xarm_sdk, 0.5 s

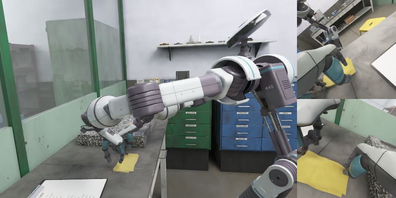R 506 560 865, -12 14 -98, 73 69 1, 0, tips 21 47 153, 25 67 155, 9 55 81. L 397 677 896, 1 -1 -100, 73 68 0, 22, tips 21 -29 153, 23 -88 154, 9 -54 92. Camera -532 1104 1401, 80 -56 -19, -58 -81 -4
right.set_servo_cartesian([505.5, 559.7, 864.8, 179.4, -10.5, 133.6])
right.set_gripper_position(0)
right.move_thumb(21.4, 47.4, 153.3)
right.move_index(24.6, 67.4, 155.0)
right.move_middle(8.9, 54.7, 81.3)
left.set_servo_cartesian([396.6, 677.2, 895.6, 179.9, 1.0, 133.0])
left.set_gripper_position(155)
left.move_thumb(21.5, -28.6, 153.0)
left.move_index(22.7, -87.6, 154.3)
left.move_middle(8.8, -53.8, 91.8)

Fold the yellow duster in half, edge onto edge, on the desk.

right.set_servo_cartesian([505.1, 559.8, 865.0, 179.4, -10.5, 133.6])
right.move_thumb(22.0, 53.1, 152.0)
right.move_index(25.3, 61.7, 153.2)
right.move_middle(8.9, 54.7, 81.4)
left.set_servo_cartesian([331.0, 621.8, 904.6, 179.8, -3.5, 132.9])
left.set_gripper_position(160)
left.move_thumb(21.3, -28.4, 153.0)
left.move_index(22.6, -87.5, 154.3)
left.move_middle(8.7, -54.8, 93.2)
